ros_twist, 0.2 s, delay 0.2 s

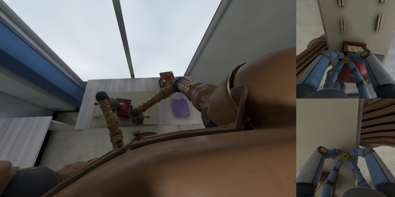R 364 -12 779, 0 0 -100, -44 90 0, 37, tips 0 -28 178, 29 0 179, -1 28 179, -28 1 179. L 507 173 940, 0 0 -100, 92 39 0, 22, tips 0 20 178, 20 0 178, 0 -21 178, -21 0 179. Camera 93 -23 1848, 41 -15 -90, -35 -94 0

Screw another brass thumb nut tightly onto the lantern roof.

right_twist: {linear: {x: 0.000, y: 0.000, z: 0.000}, angular: {x: 0.00, y: 0.00, z: 0.00}}
right_gripper: {position: 0.037}
right_thumb: {thumb_x: 0.000, thumb_y: 0.000, thumb_z: 0.000}
right_index: {index_x: 0.000, index_y: 0.000, index_z: 0.000}
right_middle: {middle_x: 0.000, middle_y: 0.000, middle_z: 0.000}
right_ring: {ring_x: 0.000, ring_y: 0.000, ring_z: 0.000}
left_twist: {linear: {x: 0.000, y: 0.000, z: 0.000}, angular: {x: 0.00, y: 0.00, z: 0.00}}
left_gripper: {position: 0.032}
left_thumb: {thumb_x: 0.000, thumb_y: 0.008, thumb_z: -0.001}
left_index: {index_x: 0.014, index_y: -0.001, index_z: 0.000}
left_middle: {middle_x: 0.000, middle_y: -0.016, middle_z: 0.000}
left_ring: {ring_x: -0.014, ring_y: 0.004, ring_z: -0.001}
